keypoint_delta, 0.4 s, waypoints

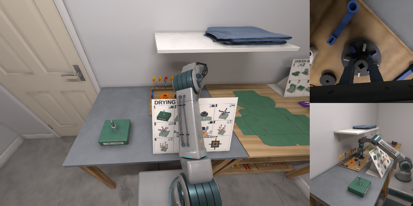R 299 562 681, 0 100 0, 74 0 -67, 27. Base. Camera 616, 0 69 72, 100 0 0

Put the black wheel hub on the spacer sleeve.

R500480500507501495493501507 B500500500
